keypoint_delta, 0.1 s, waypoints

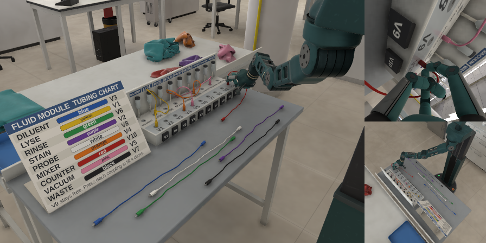R 246 664 1423, -55 44 71, -29 -90 33, 15, tips 0 29 105, 9 5 150, -6 4 149. Base. Camera 1625, 0 54 84, 100 0 0

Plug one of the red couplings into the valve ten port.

R501500500495486505503512495t500501501i491496496m510495494 B500500500
